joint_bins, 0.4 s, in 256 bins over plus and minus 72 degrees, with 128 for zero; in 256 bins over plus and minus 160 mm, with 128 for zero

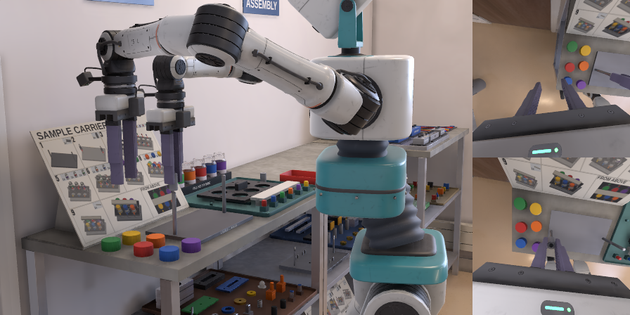R joints 102 -5 -94 65 103 -90 85, 471 82 150, 0 0 -100, -26 -97 0, 19. L joints 127 45 -123 89 115 -86 36, 494 290 197, 0 0 -100, 0 -100 0, 53. Torso joints 355. Base. Camera -61 1422 446, 27 -95 -17, -96 -27 -2

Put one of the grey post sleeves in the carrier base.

126 128 127 129 127 129 128 1 128 128 128 128 128 128 128 105 128 128 128 128
